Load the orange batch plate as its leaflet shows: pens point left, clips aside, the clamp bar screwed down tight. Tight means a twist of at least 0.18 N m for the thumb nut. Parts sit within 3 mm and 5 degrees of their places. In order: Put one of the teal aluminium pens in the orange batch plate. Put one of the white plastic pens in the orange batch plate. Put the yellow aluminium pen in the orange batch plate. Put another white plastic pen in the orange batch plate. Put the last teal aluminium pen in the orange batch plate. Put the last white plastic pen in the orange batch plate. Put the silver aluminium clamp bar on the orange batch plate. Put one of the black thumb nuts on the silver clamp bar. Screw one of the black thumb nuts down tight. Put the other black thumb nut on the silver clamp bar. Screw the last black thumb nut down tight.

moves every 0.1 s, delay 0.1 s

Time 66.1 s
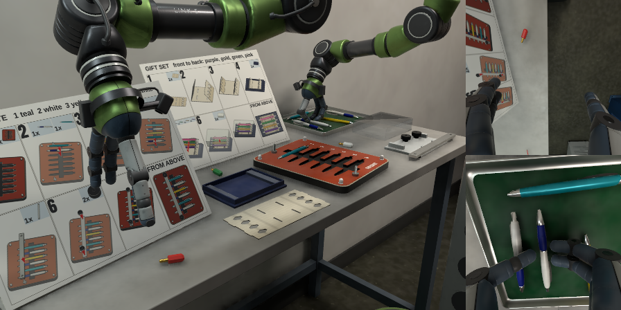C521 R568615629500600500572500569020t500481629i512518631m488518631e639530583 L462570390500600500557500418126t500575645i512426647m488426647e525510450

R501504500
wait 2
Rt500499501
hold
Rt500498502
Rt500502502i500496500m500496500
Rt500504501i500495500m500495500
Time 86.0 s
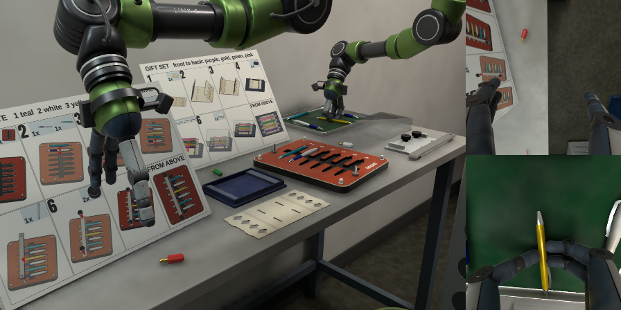C521 R587616634500600500559500581007t500487628i512511630m488511630e645532582 L462570390500600500557500418126t500575645i512426647m488426647e525510450

hold
hold
hold
hold
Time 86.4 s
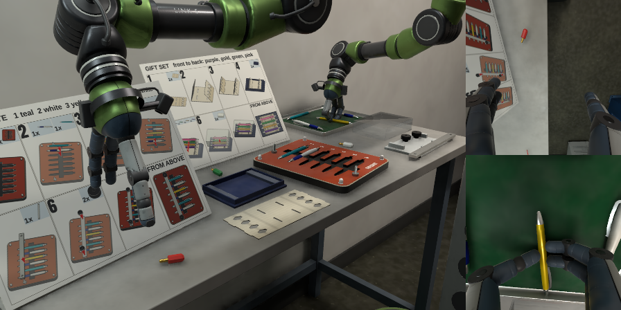C521 R587616634500600500559500581007t500487628i512511630m488511630e645532582 L462570390500600500557500418126t500575645i512426647m488426647e525510450

R502499500499500498500
R502497499497500497500
R502496499496500495500
R502496500495500494500
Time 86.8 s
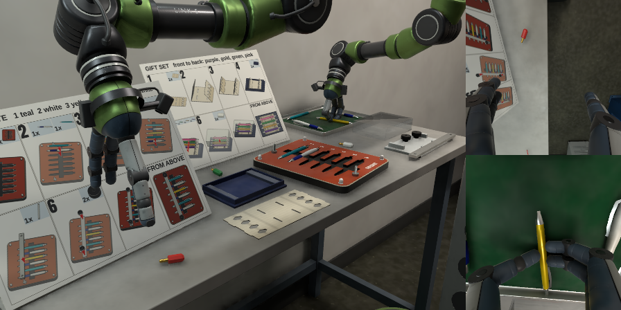C521 R587616634501600499559500581007t500487629i512511630m488511630e645532583 L462570390500600500557500418126t500575645i512426647m488426647e525510450

R503496499495500492500
R504496498495500492500t500502499m500498500
R506496496495500494500
R509497494496500496500
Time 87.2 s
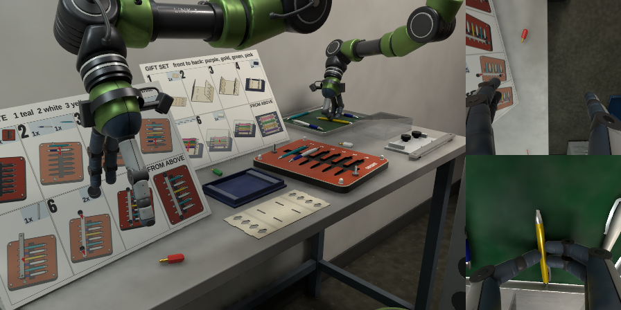C521 R587615634508599494559500581004t500489628i512510630m488510630e642530586 L462570390500600500557500418126t500575645i512426647m488426647e525510450

R512499491t500501500i500498500
R514500490t500501500m500499499
R514502490501500500500t500501502i500498501m500498501
R512503491501500501500t500499501i500500501m500500501
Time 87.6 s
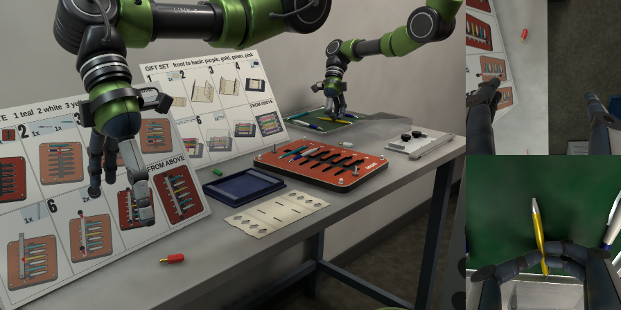C521 R590614632512599491559501581002t500490628i512509630m488508630e643531585 L462570390500600500557500418126t500575645i512426647m488426647e525510450

Rt500501500i500498499m500499500
R505502496501500501500t500502498
R503502498m500497499
hold
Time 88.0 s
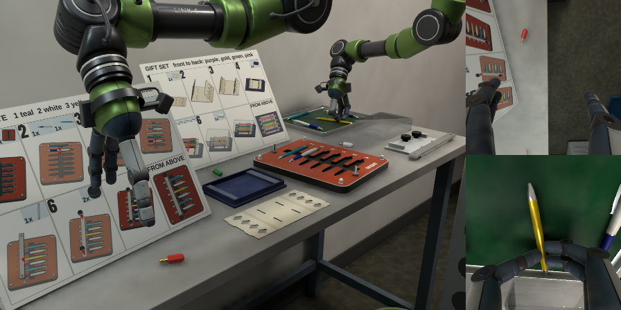C521 R593614630511599492559500581002t500490629i512509631m488509630e645532582 L462570390500600500557500418126t500575645i512426647m488426647e525510450

Ri500498499
hold
hold
R502500499t500502499
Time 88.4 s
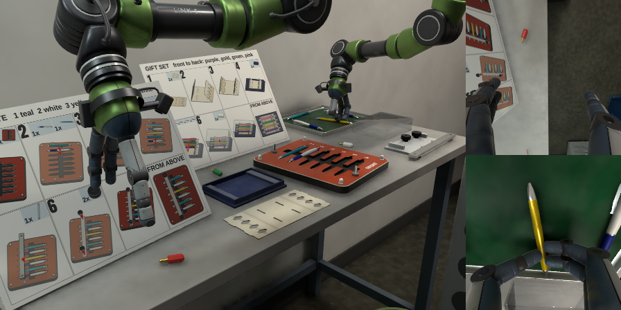C521 R593614630511599493558500581002t500489628i512509630m488509630e646532582 L462570390500600500557500418126t500575645i512426647m488426647e525510450

R501498499t500501500i500499500m500499500
R496498502503499502500t500499500i500501500m500501500
R491499506506497505500t500498500i500502500m500502500
R486502509510496507500t500496500i500504500m500504500
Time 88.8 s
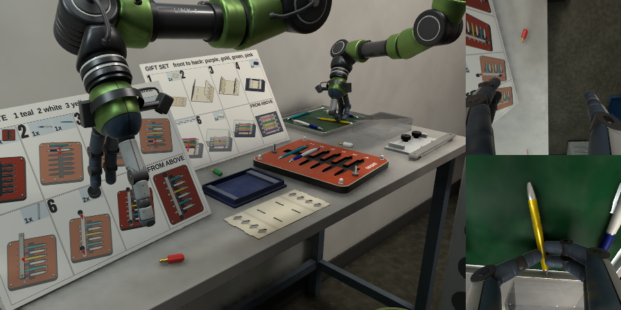C521 R593614630511599493558500581002t500489628i512509631m488509630e646532581 L462570390500600500557500418126t500575645i512426647m488426647e525510450

R485504510510496507500t500494500i500508500m500507500
R489506508508497505500t500495501
R494506505m500505500
Rt500498501
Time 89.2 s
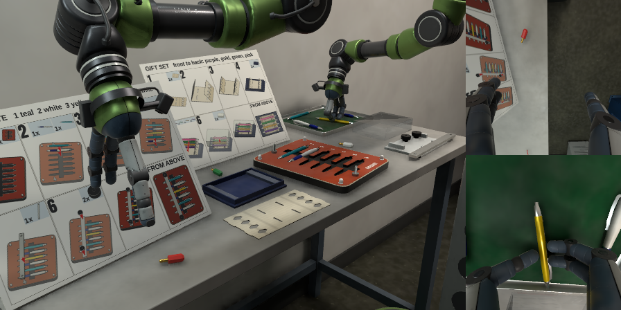C521 R588615633504600503555495583014t500484628i512515630m488514630e646532580 L462570390500600500557500418126t500575645i512426647m488426647e525510450

R501503501
hold
Rt500497502
hold
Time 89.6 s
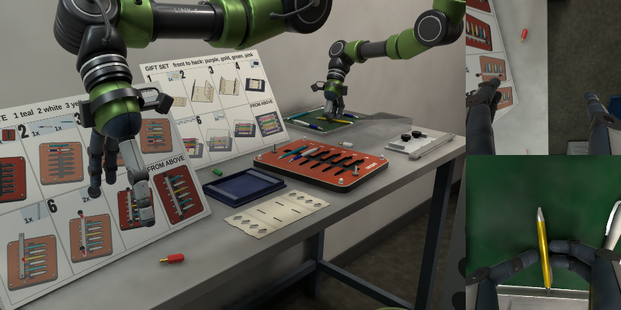C521 R587616633503600505555495584016t500484628i512517631m488517630e646532581 L462570389500600500557500418126t500575645i512426647m488426647e525510450

hold
Rt500496503
hold
Rt500502502i500495500m500495500
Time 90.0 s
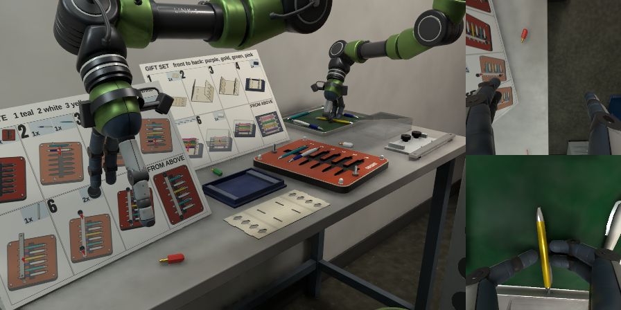C521 R587616633503600504555495584017t500484628i512517631m488517630e646532581 L462570390500600500557500418126t500575645i512426647m488426647e525510450

Rt500503501
Rt500503501i500495500
Rt500504501i500495500m500495500
Ri500495500m500495500
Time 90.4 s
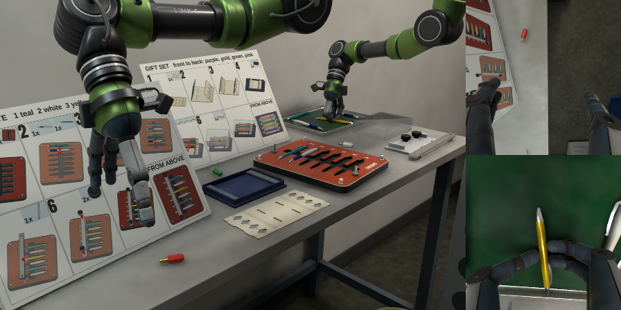C521 R587616633503600504555495584009t500486628i512513631m488513630e646532581 L462570389500600500557500418126t500575645i512426647m488426647e525510450

Rt500498501i500499500m500499500
Rt500500499i500499498m500499498
Ri500499498m500499498
Rt500502500i500498499m500498499
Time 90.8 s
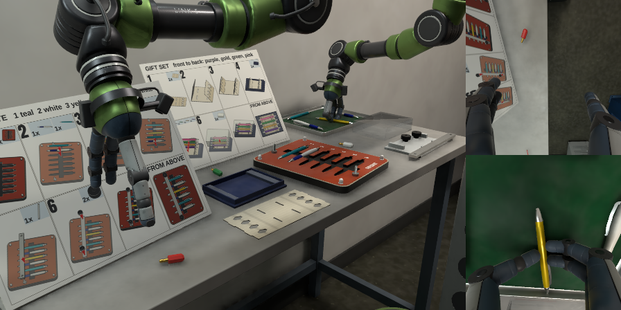C521 R587616633503600505555495584007t500487628i512511631m488511631e646532581 L462570390500600500557500418126t500575645i512426647m488426647e525510450

hold
hold
hold
R501500501499500499500
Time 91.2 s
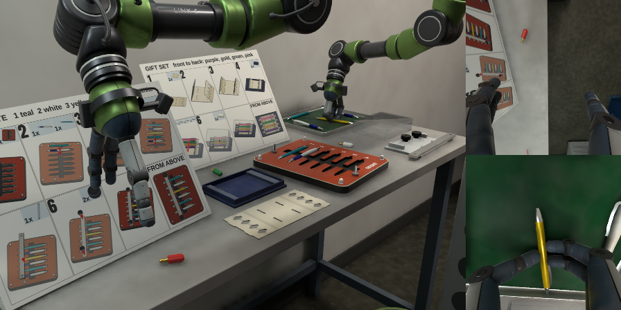C521 R587616633503600505555494584007t500488628i512511631m488511630e646532581 L462570389500600500557500418126t500575645i512426647m488426647e525510450

R499498502498500497500
R498496502496500494500
R498495502495500491500
R500495500494500490500
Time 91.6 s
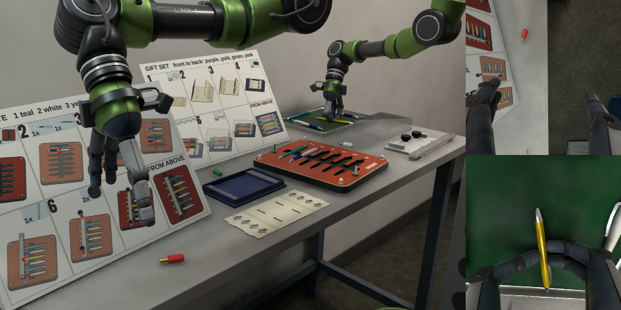C521 R587616634505600503555494584007t500487628i512511631m488511631e644532582 L462570390500600500557500418126t500575645i512426647m488426647e525510450

R504496498494500490500i500498499
R510497494i500498499
R516499490m500498499
R521501487499500500500t500501500
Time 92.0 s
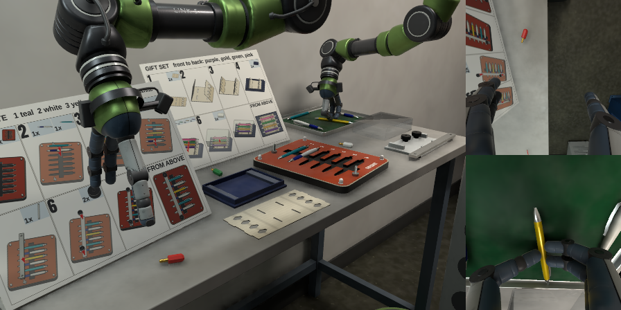C521 R587614633516599497554494584004t500489628i512510630m488510630e640530586 L462570390500600500557500418126t500575645i512426647m488426647e525510450

R522502488501500502500i500499500
R516502491t500501500
Ri500499500
hold
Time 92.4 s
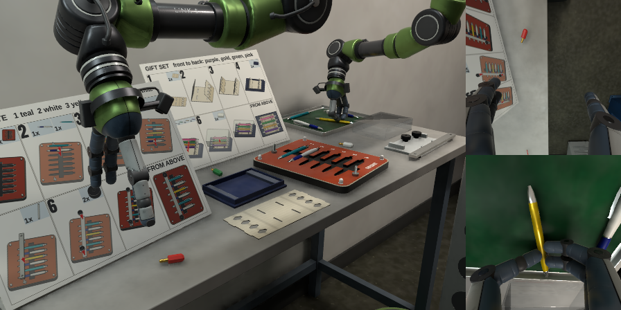C521 R593614630515599497554494584003t500489628i512509630m488509629e645532581 L462570389500600500557500418126t500575645i512426647m488426647e525510450

hold
hold
hold
hold
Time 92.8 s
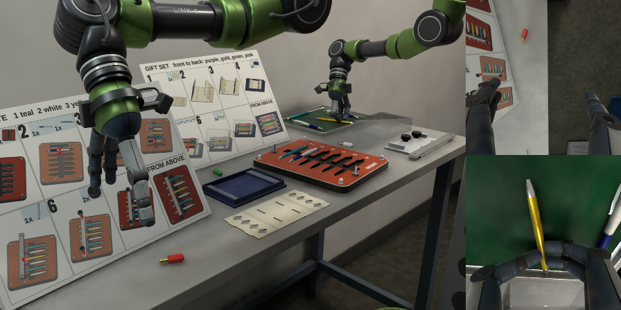C521 R593614629515599498554494584003t500489628i512509630m488509629e646532580 L462570390500600500557500418126t500575645i512426647m488426647e525510450

hold
hold
hold
hold
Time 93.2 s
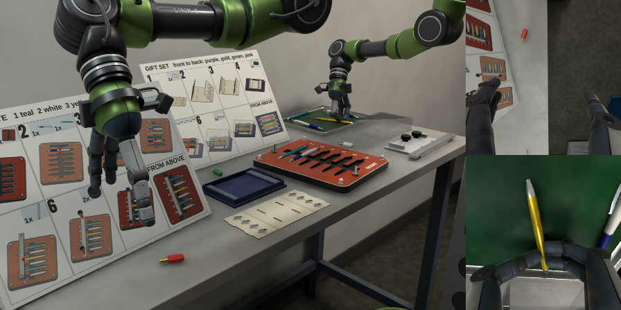C521 R593614629515599498554494584003t500489628i512509630m488509629e646532580 L462570390500600500557500418126t500575645i512426647m488426647e525510450

hold
R503499499
R501498500500500501500
R494500503503498505500t500499500i500501500m500501500
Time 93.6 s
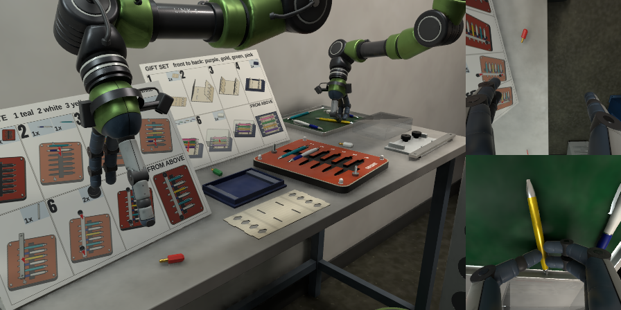C521 R593614629515599498554494584003t500489628i512509630m488509629e646532580 L462570390500600500557500418126t500575645i512426647m488426647e525510450

R485502508505495509500t500498500i500502500m500502500
R482502509506495511500t500496500i500504500m500504500
R485502508505495509500t500495500i500505500m500505500
R491502505504497506500t500495500i500506500m500505500
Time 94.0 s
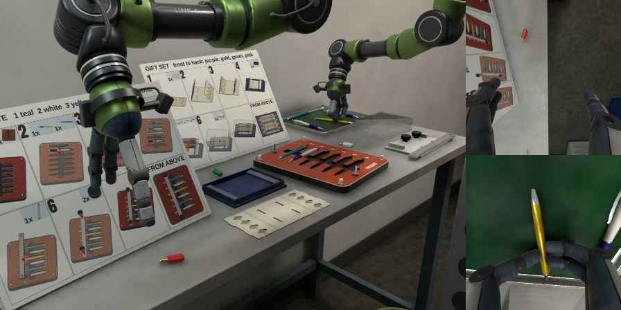C521 R590615631508600502551495586006t500488628i512511630m488511629e646532580 L462570390500600500557500418126t500575645i512426647m488426647e525510450

R496503503t500496501m500504501
R499503501m500503501
R501503500t500499501
Rt500499501
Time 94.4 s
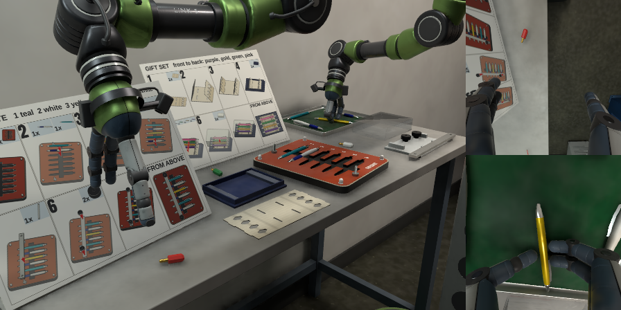C521 R587615632503600505549494587016t500483628i512516630m488516630e646532580 L462570390500600500557500418126t500575645i512426647m488426647e525510450

hold
Rt500498502
hold
hold
